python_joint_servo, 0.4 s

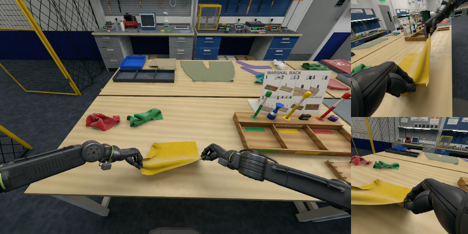R joints 31 67 -64 135 23 -44 93, 400 -122 122, 1 57 -82, 100 -2 0, 0, tips 13 37 104, 18 46 105, 3 45 104, -11 40 102, -23 42 92. L joints 51 70 -82 117 98 -31 -6, 379 156 86, -31 -37 -88, -73 68 -3, 0, tips 13 -35 106, 18 -44 106, 2 -41 107, -11 -40 102, -24 -39 92. Torso joints 763. Base. Head 0 45. Camera 134 0 636, 71 0 -71, 0 -100 0
right.servo_j([0.543, 1.166, -1.111, 2.359, 0.406, -0.764, 1.617])
right.gripper.move(0.000)
right.move_thumb(0.013, 0.037, 0.104)
right.move_index(0.018, 0.046, 0.105)
right.move_middle(0.003, 0.045, 0.104)
right.move_ring(-0.011, 0.040, 0.102)
right.move_little(-0.023, 0.042, 0.092)
left.servo_j([0.882, 1.213, -1.430, 2.040, 1.713, -0.543, -0.108])
left.gripper.move(0.000)
left.move_thumb(0.013, -0.035, 0.106)
left.move_index(0.018, -0.044, 0.106)
left.move_middle(0.002, -0.041, 0.107)
left.move_ring(-0.011, -0.040, 0.102)
left.move_little(-0.024, -0.039, 0.092)
torso.move(0.763)
base.move(0.000, 0.000, 0.000)
head.move(-0.001, 0.786)

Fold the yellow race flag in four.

right.move_thumb(0.014, 0.046, 0.100)
right.move_index(0.017, 0.039, 0.103)
right.move_middle(0.004, 0.044, 0.104)
left.servo_j([0.884, 1.242, -1.417, 2.051, 1.689, -0.468, 0.122])
left.move_thumb(0.014, -0.051, 0.100)
left.move_index(0.017, -0.035, 0.103)
left.move_middle(0.003, -0.035, 0.104)
left.move_ring(-0.011, -0.038, 0.102)
left.move_little(-0.023, -0.040, 0.092)
